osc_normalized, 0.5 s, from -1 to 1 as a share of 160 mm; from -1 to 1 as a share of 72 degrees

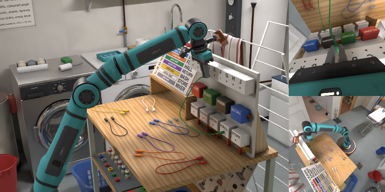R 791 -342 345, 25 -4 -97, 17 99 0, 13. Camera -379 -1627 932, 50 78 -37, 83 -56 -4

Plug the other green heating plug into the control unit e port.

[0.006, -0.001, -0.001, 0.000, 0.000, 0.000, 1.00]
